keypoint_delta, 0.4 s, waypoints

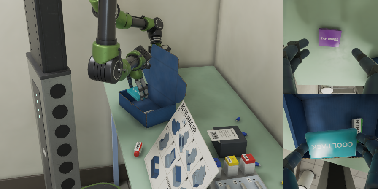R -22 932 1717, 10 99 13, 55 6 -84, 94, tips 0 -53 145, 12 57 147, -12 57 147. L 69 966 2021, -5 100 -4, 20 -3 -98, 86, tips 0 52 145, 12 -51 147, -12 -51 147. Base. Camera 1043, 0 48 87, 100 0 0

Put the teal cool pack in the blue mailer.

R491577512517504483498495505t500531497i500473500m500473500 L500500500501500495499500504t500501500i500499500m500499500 B500500500
